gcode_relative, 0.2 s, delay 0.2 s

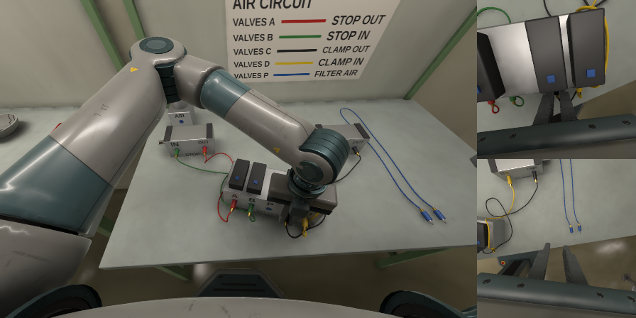R 345 -478 1057, 0 0 -100, -24 -97 0, 29. L 311 -128 846, -1 0 -100, -24 -97 1, 12. Base. Camera 131 -2 1320, 63 1 -77, 2 -100 0

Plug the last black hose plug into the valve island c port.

T1 G91 G1 X-0.4 Y0.0 Z0.1
T2 G91 G1 X-0.8 Y0.2 Z0.7 A0.5 B0.1 C-0.1 S29.3
